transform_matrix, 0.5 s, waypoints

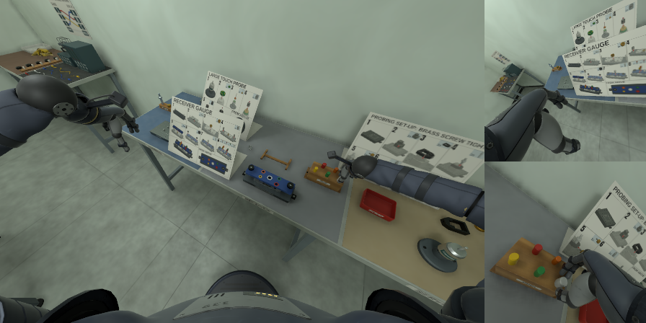R 534 -443 83, -1 0 -100, 80 -60 0, 24, tips 15 27 124, 24 66 125, 6 66 125, -10 40 66, -22 39 59. L 518 359 333, 0 0 -100, -99 -17 0, 73, tips 15 -3 125, 24 -91 126, 6 -91 126, -10 -40 66, -21 -39 59. Base. Head 0 50. Camera 127 0 680, 64 0 -77, 0 -100 0
right matrix: 0.604 0.797 -0.006 0.534 0.797 -0.604 -0.004 -0.443 -0.007 -0.003 -1.000 0.083; gripper: 0.024; thumb: 0.015 0.027 0.124; index: 0.024 0.066 0.125; middle: 0.006 0.066 0.125; ring: -0.010 0.040 0.066; little: -0.022 0.039 0.059
left matrix: 0.171 -0.985 -0.001 0.518 -0.985 -0.171 -0.005 0.359 0.005 0.001 -1.000 0.333; gripper: 0.073; thumb: 0.015 -0.003 0.125; index: 0.024 -0.091 0.126; middle: 0.006 -0.091 0.126; ring: -0.010 -0.040 0.066; little: -0.021 -0.039 0.059
base: 0.000 0.000 0.000
head: -0.001 0.871

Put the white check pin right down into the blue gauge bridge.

right matrix: 0.614 0.789 -0.005 0.534 0.789 -0.614 0.004 -0.443 0.000 -0.006 -1.000 0.083; gripper: 0.000; thumb: 0.015 0.029 0.124; index: 0.024 0.056 0.125; middle: 0.006 0.060 0.126; little: -0.021 0.039 0.060
left index: 0.024 -0.092 0.126; middle: 0.006 -0.092 0.126
